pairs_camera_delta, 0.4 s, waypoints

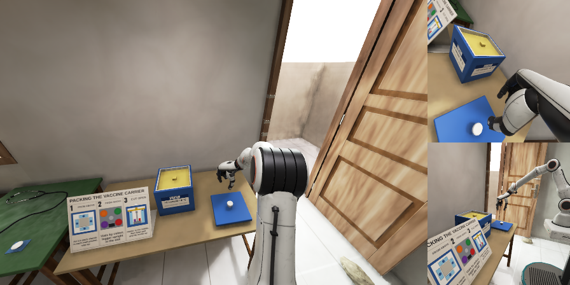R 73 262 913, -1 88 48, -68 -36 64, 36, tips 21 27 177, 21 107 179, 9 62 106, -14 57 94, -31 55 84. Base. Camera 900, 0 -88 -47

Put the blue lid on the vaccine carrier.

position x=+50 y=+75 z=+29 rotation rx=-0.6 ry=-0.4 rz=-0.5 grip=-1 thumb thumb_x=+0 thumb_y=+0 thumb_z=+0 index index_x=+0 index_y=+0 index_z=+0 middle middle_x=+0 middle_y=+0 middle_z=+0 ring ring_x=+0 ring_y=+0 ring_z=+0 little little_x=+0 little_y=+0 little_z=+0 | base forward=+0 left=+0 turn_left=+0.0
